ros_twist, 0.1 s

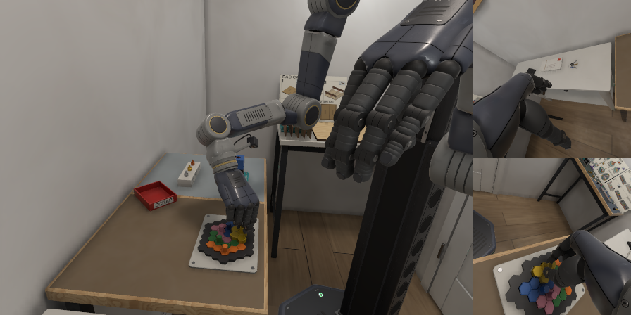R 414 -94 40, 2 1 -100, -5 100 1, 0, tips 16 36 124, 17 57 125, 6 45 62, -11 43 56, -22 42 51. L 462 203 348, 0 0 -100, -100 0 0, 96, tips 15 12 123, 21 -106 124, 4 -106 125, -13 -107 122, -28 -104 102. Base. Camera 718 345 443, -50 -77 -39, -85 53 3

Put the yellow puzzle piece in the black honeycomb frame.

right_twist: {linear: {x: 0.001, y: -0.003, z: -0.007}, angular: {x: 0.00, y: 0.00, z: 0.00}}
right_gripper: {position: 0.000}
right_thumb: {thumb_x: 0.000, thumb_y: 0.000, thumb_z: 0.000}
right_index: {index_x: 0.000, index_y: 0.000, index_z: 0.000}
right_middle: {middle_x: 0.000, middle_y: 0.000, middle_z: 0.000}
right_ring: {ring_x: 0.000, ring_y: 0.000, ring_z: 0.000}
right_little: {little_x: 0.000, little_y: 0.000, little_z: 0.000}
left_twist: {linear: {x: 0.000, y: 0.000, z: 0.000}, angular: {x: 0.00, y: 0.00, z: 0.00}}
left_gripper: {position: 0.096}
left_thumb: {thumb_x: 0.000, thumb_y: 0.000, thumb_z: 0.000}
left_index: {index_x: 0.000, index_y: 0.000, index_z: 0.000}
left_middle: {middle_x: 0.000, middle_y: 0.000, middle_z: 0.000}
left_ring: {ring_x: 0.000, ring_y: 0.000, ring_z: 0.000}
left_little: {little_x: 0.000, little_y: 0.000, little_z: 0.000}
cmd_vel: {linear: {x: 0.000, y: 0.000}, angular: {z: 0.00}}
